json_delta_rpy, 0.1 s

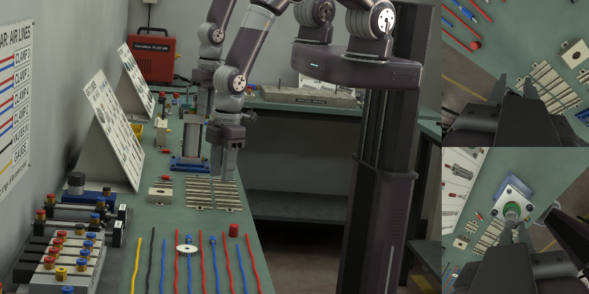R 417 -83 184, 0 0 -100, -82 -58 0, 17. L 473 339 111, 0 0 -100, 34 -94 0, 39. Base. Camera 930 1868 543, -27 -93 -22, -96 26 9

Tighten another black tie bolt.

{"right": {"position": {"x": -0.3, "y": -1.2, "z": -0.3}, "rotation": {"roll": 0.0, "pitch": 0.0, "yaw": 10.9}, "grip": 0.29}}
